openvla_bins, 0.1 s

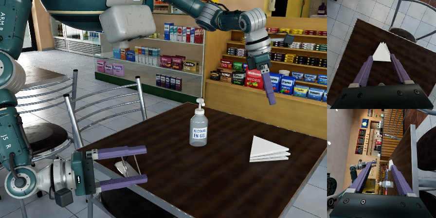R -48 118 609, 97 -10 24, 0 93 36, 60. L 318 -36 849, 33 90 28, -21 35 -91, 52. Camera 1221, 0 -93 -36

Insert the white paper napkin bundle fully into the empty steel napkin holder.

128 136 131 128 128 128 191 128 135 131 128 128 128 166
